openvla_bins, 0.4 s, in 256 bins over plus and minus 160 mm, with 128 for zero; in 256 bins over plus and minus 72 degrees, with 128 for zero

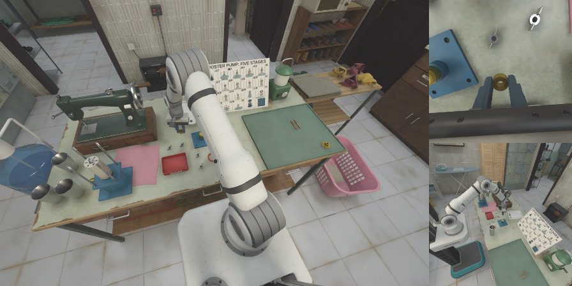R -192 -71 966, 0 59 81, -100 0 0, 24. Base. Camera 801, 0 -58 -81

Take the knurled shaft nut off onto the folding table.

127 142 147 128 128 128 1 128 128 128
